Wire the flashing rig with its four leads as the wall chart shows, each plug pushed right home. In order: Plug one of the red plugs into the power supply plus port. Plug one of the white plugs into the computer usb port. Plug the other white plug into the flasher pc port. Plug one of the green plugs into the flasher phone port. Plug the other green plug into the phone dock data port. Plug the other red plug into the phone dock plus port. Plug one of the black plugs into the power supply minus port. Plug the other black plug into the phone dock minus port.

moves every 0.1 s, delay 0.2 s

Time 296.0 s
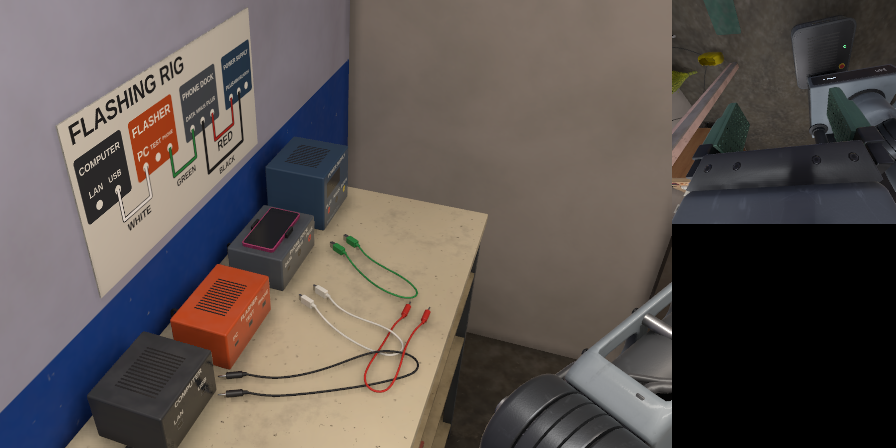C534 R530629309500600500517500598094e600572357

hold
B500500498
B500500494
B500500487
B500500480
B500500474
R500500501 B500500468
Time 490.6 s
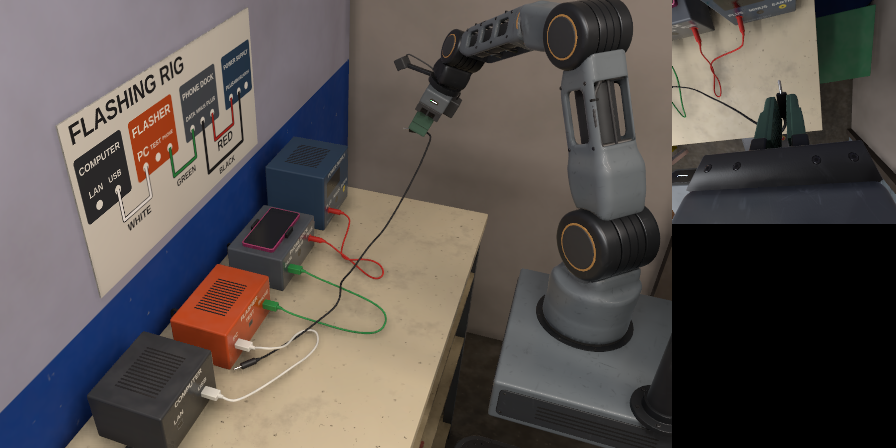C534 R543659572462592513535501594010e592580493

hold
hold
R503498501
R506495502
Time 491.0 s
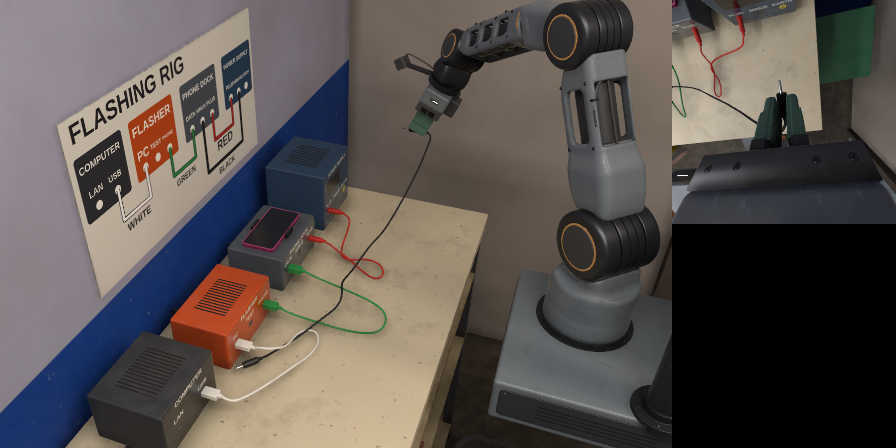C534 R543659572462592513535501594010e592580493

R512489503
R517485504
R521482505
R522480506
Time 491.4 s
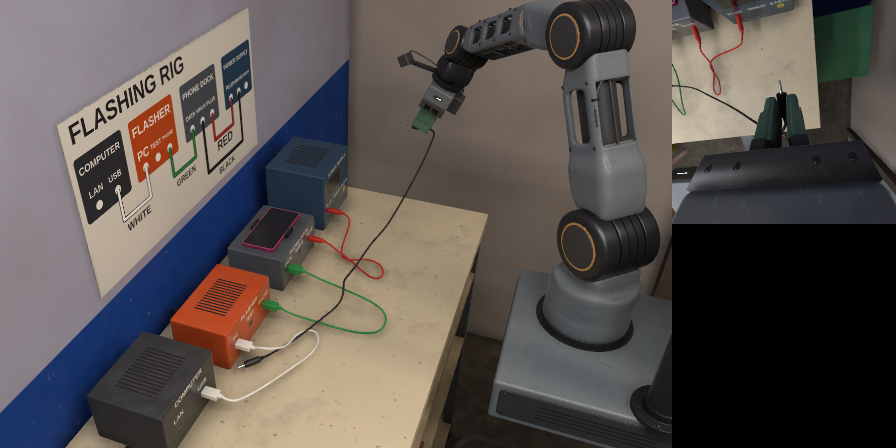C534 R548655573462592514535501594010e594579491

R523479506
R523479505
R523479505
R522479505
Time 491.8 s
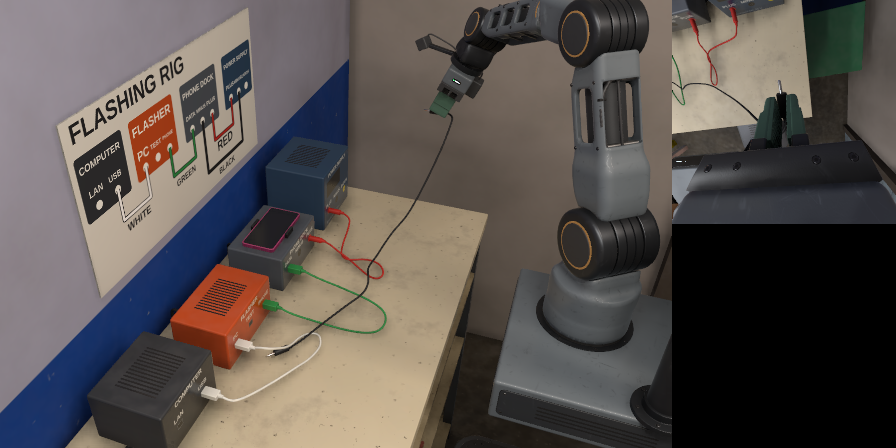C534 R556647575462592513535501594010e597578489

R523479506
R523479506
R523479506
R523479506
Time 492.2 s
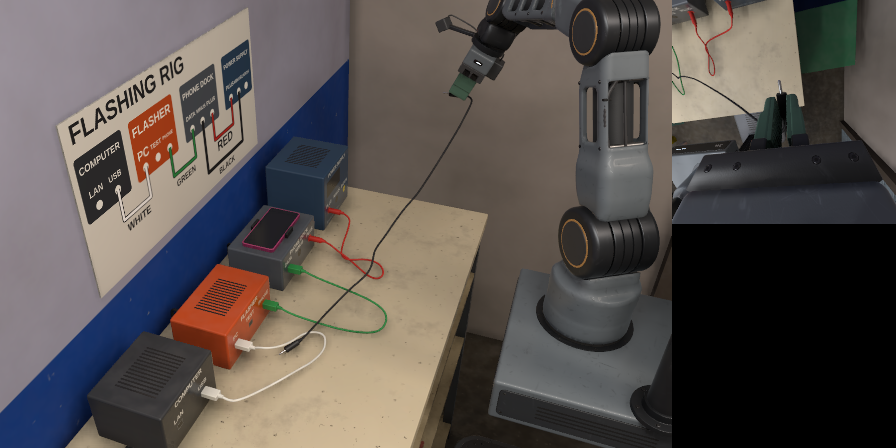C534 R566638577462592513535501594010e600577488

R523479506
R523479506
R520482506
R517484505
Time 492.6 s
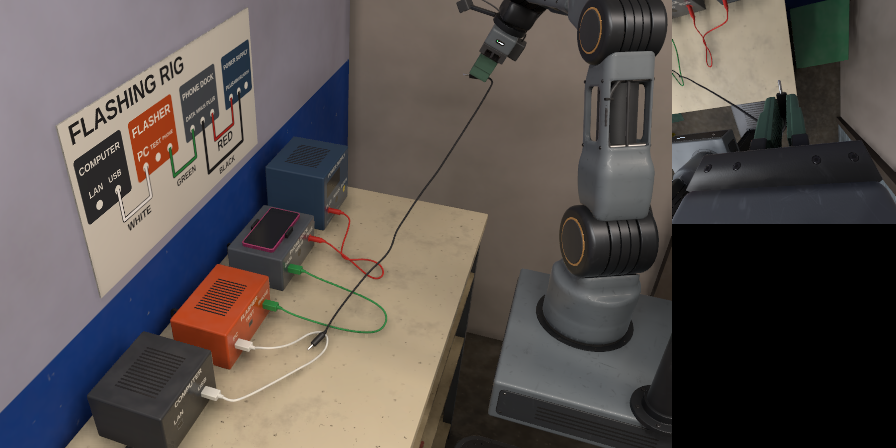C534 R576629579462592513535501594010e603577488

R512489503
R507493502
R503497501
hold
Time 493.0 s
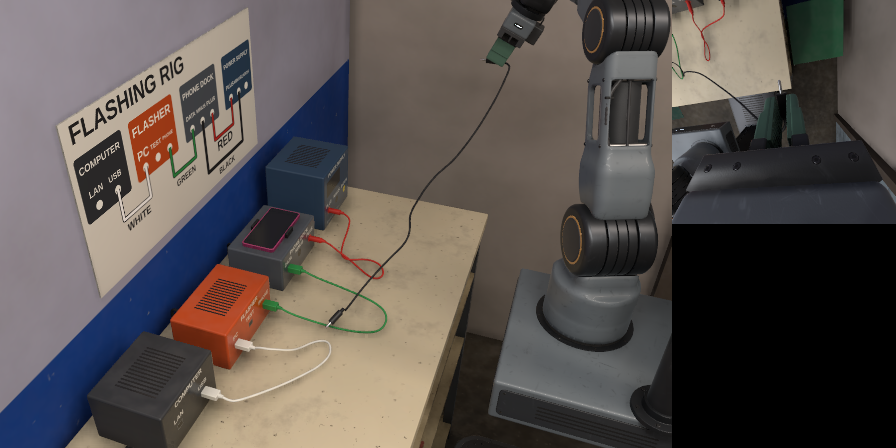C534 R583623581462592513535501594010e604578489

hold
hold
hold
hold
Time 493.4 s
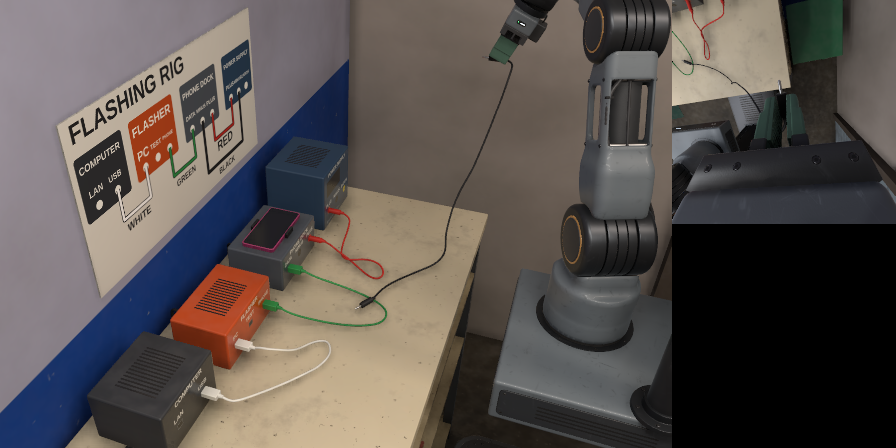C534 R583623581462592513535501594010e604578490

hold
R503498501
R506496502
R512492503
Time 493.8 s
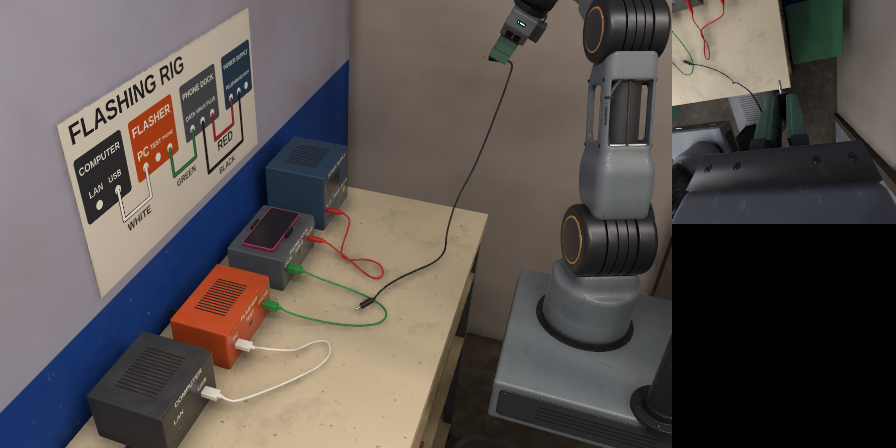C534 R583623581462592513535501594010e604578490

R516489504
R518488505
R517489505
R512492503
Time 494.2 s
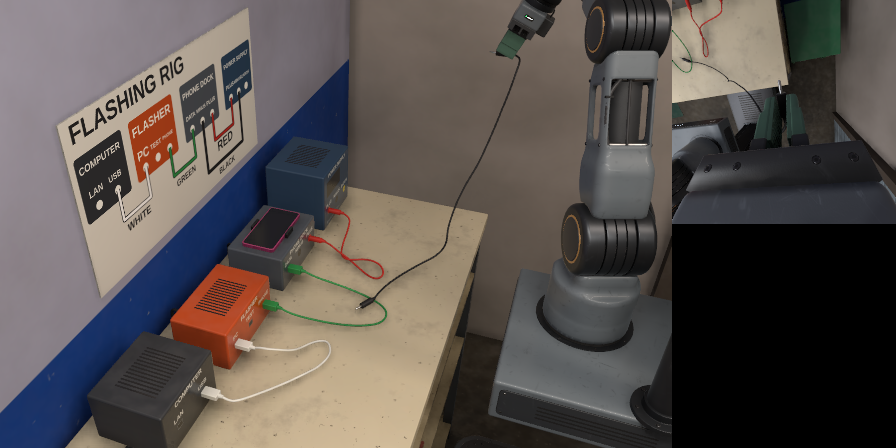C534 R589618583462592513535501594010e606578491

R507495502
R503498501
hold
hold
